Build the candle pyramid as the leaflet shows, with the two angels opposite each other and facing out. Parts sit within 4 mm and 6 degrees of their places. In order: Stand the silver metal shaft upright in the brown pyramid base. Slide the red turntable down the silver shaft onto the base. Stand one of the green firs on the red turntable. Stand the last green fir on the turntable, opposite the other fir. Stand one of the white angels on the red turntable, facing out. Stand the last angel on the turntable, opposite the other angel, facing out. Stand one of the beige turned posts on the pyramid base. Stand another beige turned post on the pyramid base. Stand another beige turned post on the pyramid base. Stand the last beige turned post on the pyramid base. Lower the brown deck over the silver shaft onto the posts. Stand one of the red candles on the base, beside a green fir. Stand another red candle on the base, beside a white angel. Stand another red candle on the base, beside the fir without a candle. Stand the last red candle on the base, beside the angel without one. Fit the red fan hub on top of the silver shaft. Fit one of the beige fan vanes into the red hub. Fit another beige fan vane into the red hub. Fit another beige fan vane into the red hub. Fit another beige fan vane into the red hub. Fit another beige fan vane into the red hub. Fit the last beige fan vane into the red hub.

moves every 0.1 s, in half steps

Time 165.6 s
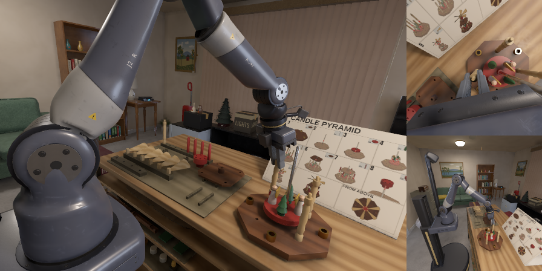C518 R561564391531594513539500408016e483458352

R500510498500500498500
R498504498
hold
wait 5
R498500502
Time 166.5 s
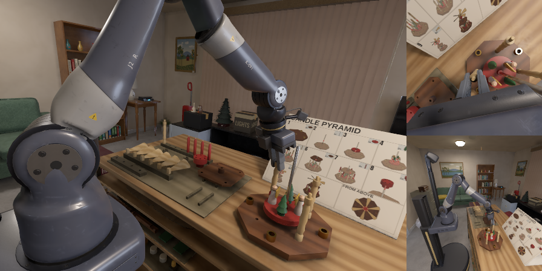C518 R561565391532594513539500408016e484458352

hold
hold
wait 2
R498502500
R498506500
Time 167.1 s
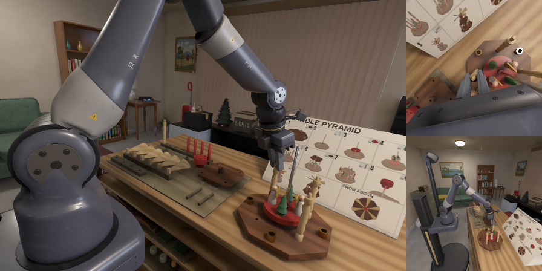C518 R561566392532594513539500408016e484458352

R498508498
R498508498
R498508498
R500508500
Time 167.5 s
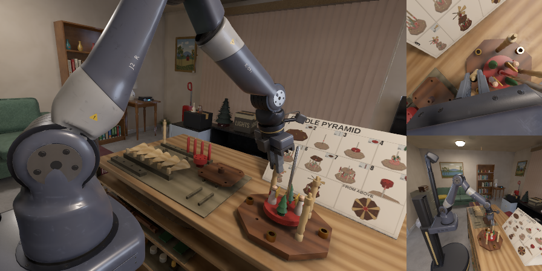C518 R561568391532594513539500408016e485459353

R500510500500500500500
R500508500
R500508500
hold
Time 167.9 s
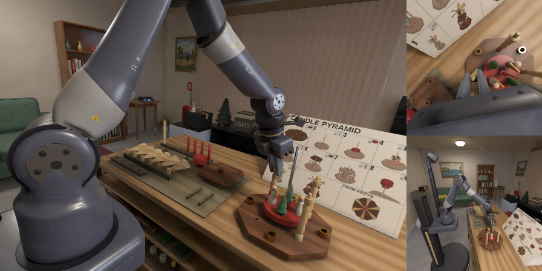C518 R561570391532594513539499408016e486460354

hold
R498500498
hold
hold
R500500500500500500515
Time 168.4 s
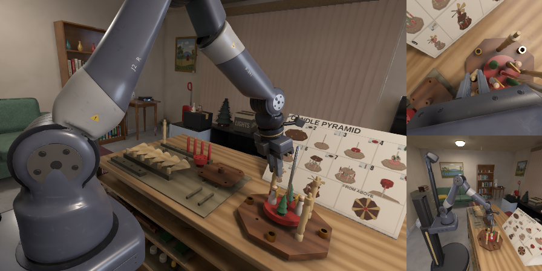C518 R561570391532594513539500408016e486460354

hold
hold
hold
R498494498
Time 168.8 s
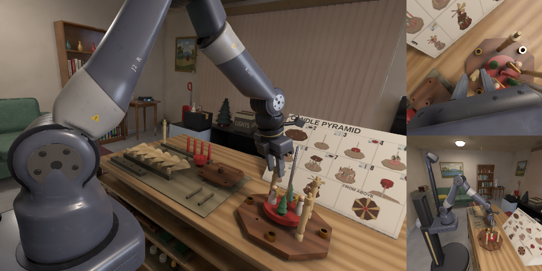C518 R561570392532594513539500408031e486460354

R498484498
R498472500
R500464500
R496460501
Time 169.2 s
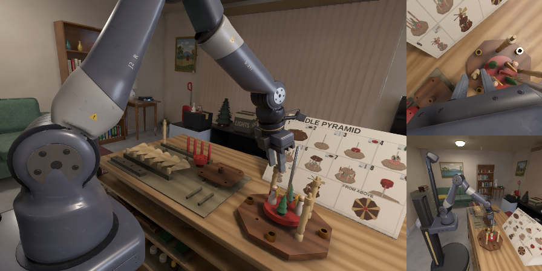C518 R561566392532594513539500408031e483458352

R491454507
R474458527500498500500
R453468552500496500500
R436478572500492498500
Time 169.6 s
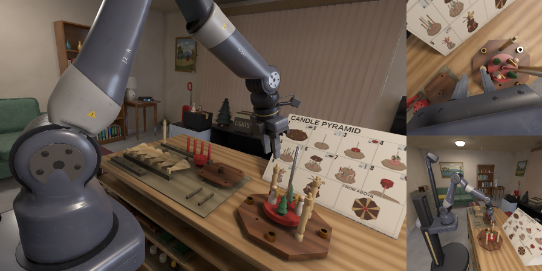C518 R555556398532594514540500409031e477455352

R431488580502488498500
R427494581502484498500
R429496581503482496500
R429496581503482496500
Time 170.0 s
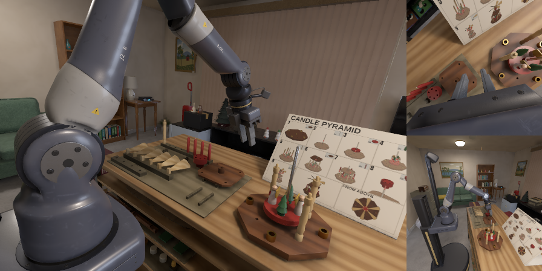C518 R540555416533593518550499414031e470453357

R427496581502484498500
R427496581504484499500
R429498581504482499500
R429498581502482498500
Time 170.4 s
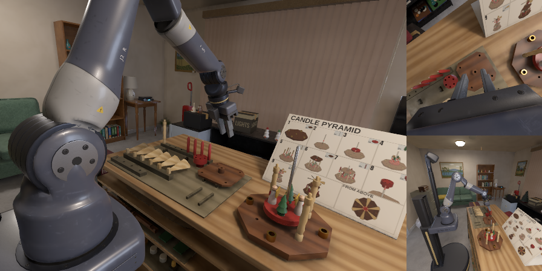C518 R524554434532592524561500421031e465454363

R429496581503482496500
R427496581504482497500
R427496581504484499500
R429496581504484499500
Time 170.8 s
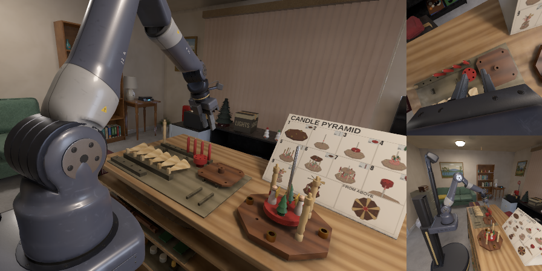C518 R508553452530591530570499429031e460456370

R429496581504482499500
R427496581504482499500
R427496581504482499500
R429496581504482499500
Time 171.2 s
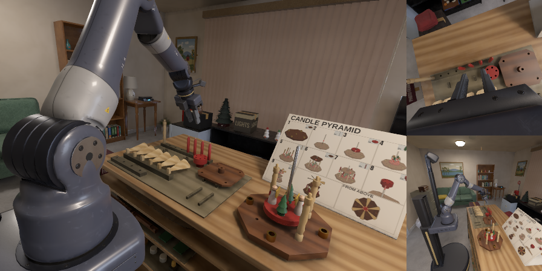C518 R492553471528589535579500439031e456460379

R429494579504484499500
R427496579504484499500
R427496579504482499500
R429496579504482499500
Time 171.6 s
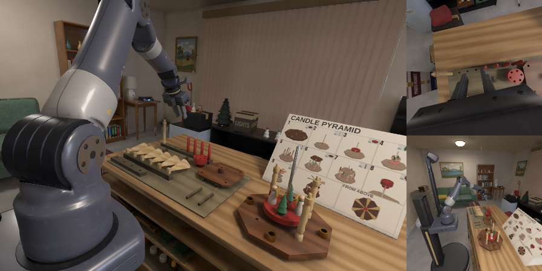C518 R476552489524588541586500449031e451466388

R427496581504482499500
R429498577504486499500
R436502570504490499500
R448508558504492501500
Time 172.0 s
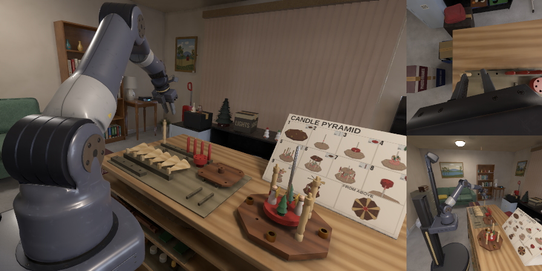C518 R461552506521587545591500459031e445476399

R462512541
R474514527502498500500
R486518512
R496516503
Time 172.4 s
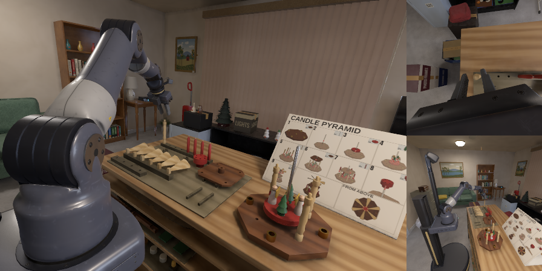C518 R454556513520587546592500461031e442483405

R500512500
R500508498
hold
hold
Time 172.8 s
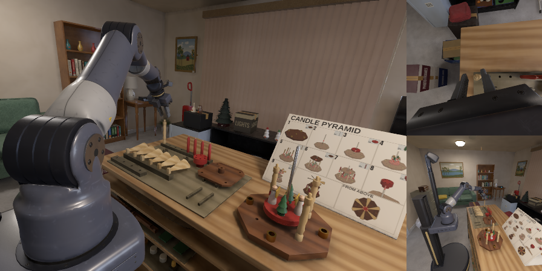C518 R454559514519586546592500461031e442484405

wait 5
R501496494
hold
hold
hold
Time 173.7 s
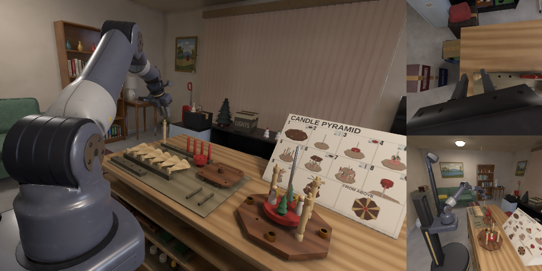C518 R454558513519586546592500461031e442484405

R500512498
R500528498
R501538496
R501536496
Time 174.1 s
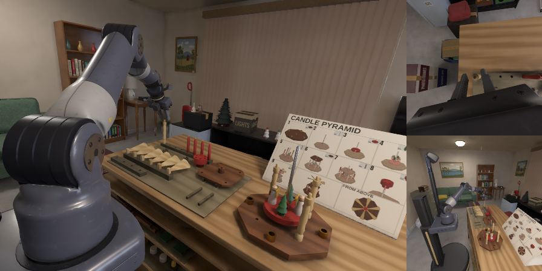C518 R454564514519586546592500461031e442486406

R501528496
R500522498
R500516498
R500510498
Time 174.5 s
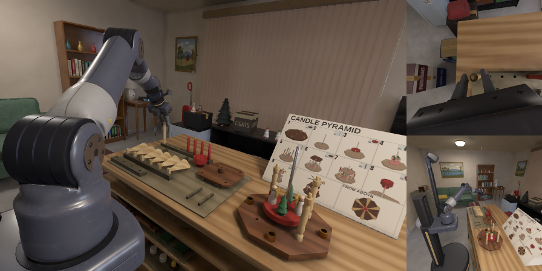C518 R454570514519586546592500461031e442488408

R501502496
hold
hold
R500498498500500500480
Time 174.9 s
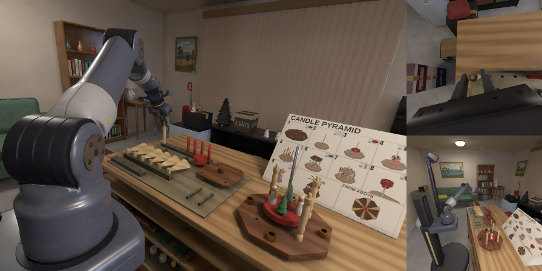C518 R454570513519586546592500461031e442488408

hold
hold
hold
hold
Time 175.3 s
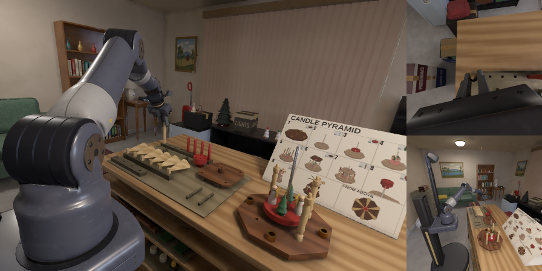C518 R454570514519587546592500461016e442488408

hold
R501496496
R501488496
R501478496
R503470496
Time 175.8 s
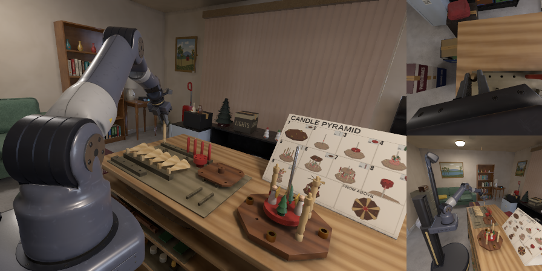C518 R454567513519586546592500461016e442487407

R505466491
R516466472
R528470453
R543476433
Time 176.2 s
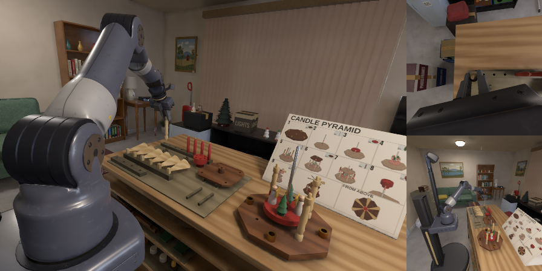C518 R459561507519586547592500461016e444480402

R549482420
R554488410
R555492408
R555494408
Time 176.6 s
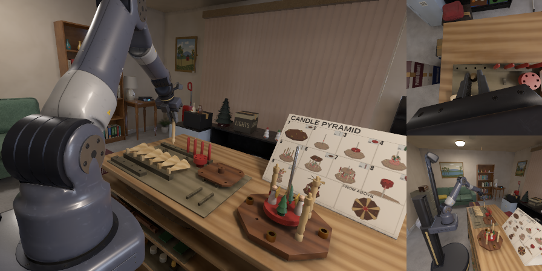C518 R471559488519586547592500461016e449467389

R554496410
R556496411
R557496409
R557496407
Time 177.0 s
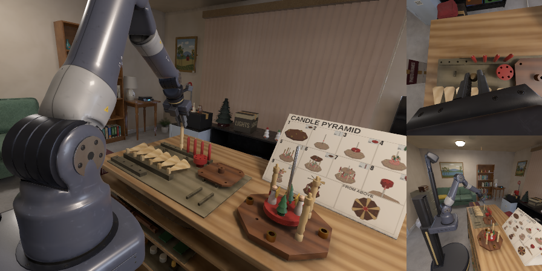C518 R483559468519586547592501461016e453458377

R555496408
R556496411500498500500
R556498411
R554498410
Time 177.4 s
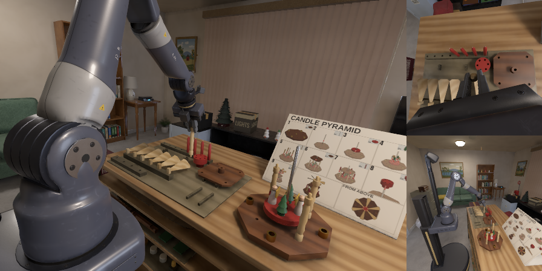C518 R495558449519586547593501462016e457453365

R555498408
R554498410
R556498411
R556498411
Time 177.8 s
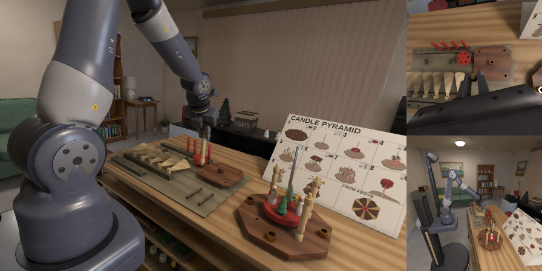C518 R507558429519586547592501462016e459450354

R554498410
R554498410
R557498409498500498500
R557498409
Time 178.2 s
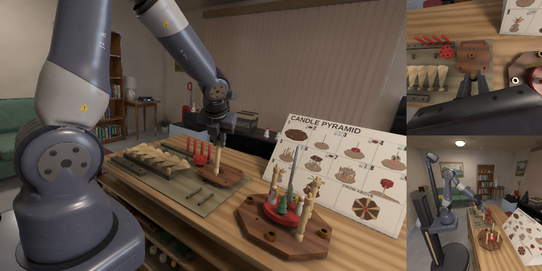C518 R519557410519586547593500462016e460448346

R556498411
R556498411
R554498412498498500500
R556500411
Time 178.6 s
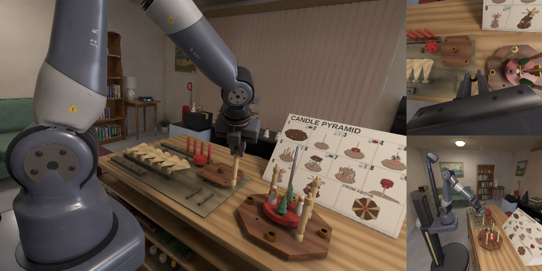C518 R531557390519586547593500463016e463448340

R556504413
R551510420
R546514429
R535518448
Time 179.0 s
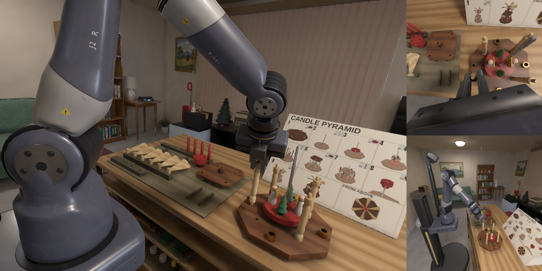C518 R542559374519586547593500463016e470450336

R525518465
R513518480
R505518491
R503516496
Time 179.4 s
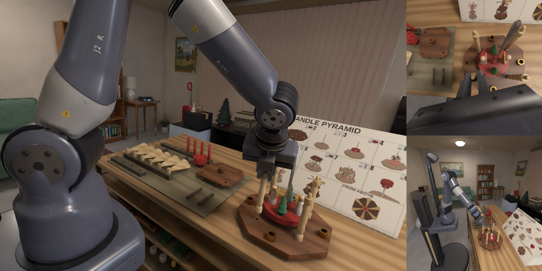C518 R544563370519586547593500463016e475451335

R500512498
hold
hold
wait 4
R500500500
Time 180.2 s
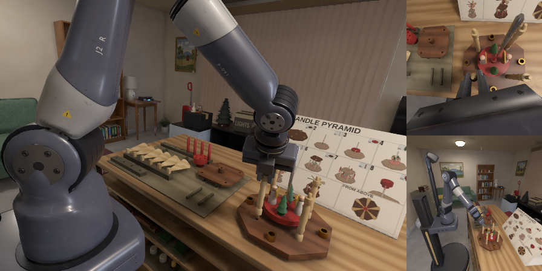C518 R544565370519586547593500463016e477452335

R500502502
hold
R498500502
hold
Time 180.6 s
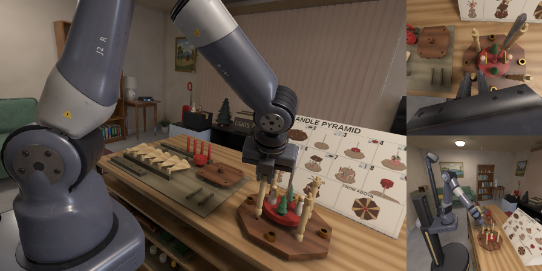C518 R544565370519586547593500463016e477452335

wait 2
R498502500
R498504500
R498506500
R498508498
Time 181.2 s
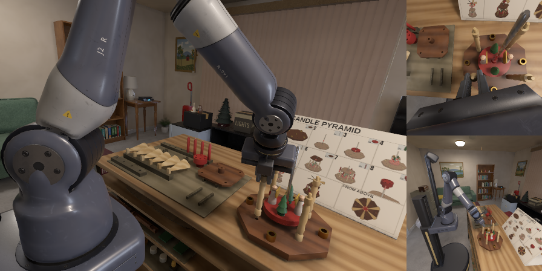C518 R544566370519586547593500463016e477452335

R500510498
R500508500
R500508500
R498508500
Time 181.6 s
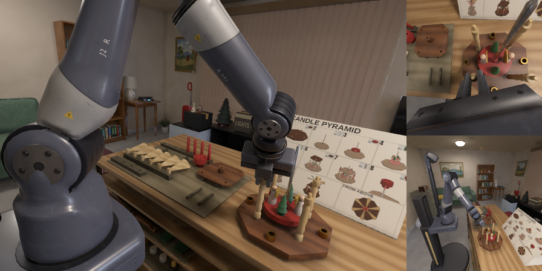C518 R544568370519586547593499463016e479453335

R500508500
R500508500
hold
hold
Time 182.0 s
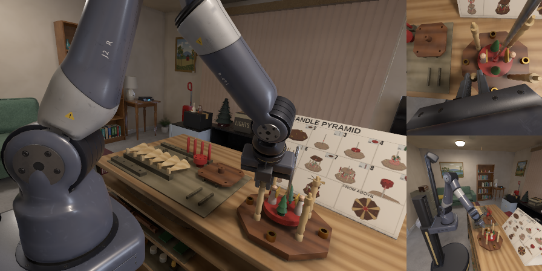C518 R544569370519586547593500463016e480454335

hold
R498500500500500500528
hold
hold
